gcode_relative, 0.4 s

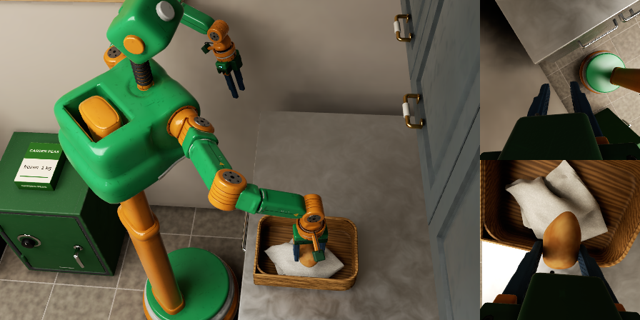R 153 -517 114, 0 -1 -100, 81 -58 1, 50. L 387 62 131, 8 -24 -97, -94 -33 1, 30. Camera -345 -962 1394, 35 50 -79, 78 -63 -6

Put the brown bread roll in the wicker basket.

T1 G91 G1 X36.4 Y14.4 Z-35.8 A0.0 B0.0 C0.0 S49.3
T2 G91 G1 X-0.1 Y0.4 Z0.1
